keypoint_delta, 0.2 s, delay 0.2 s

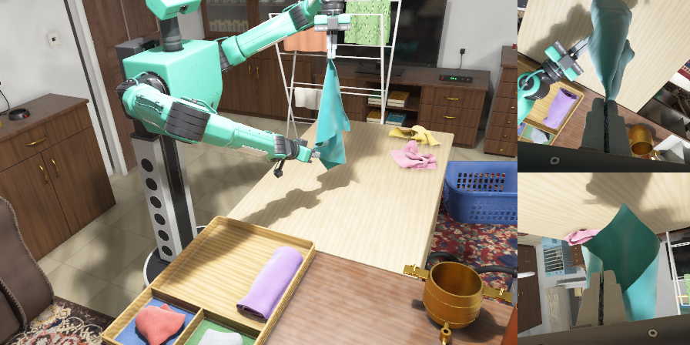R 158 698 1296, 70 45 55, -63 3 78, 2. L 212 353 1328, -3 98 -19, 99 1 -11, 2. Base. Camera 1668, -3 51 86, 100 7 0

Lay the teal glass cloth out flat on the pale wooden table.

R526478484469524517471524507 L494504507482500497494501505 B500500500
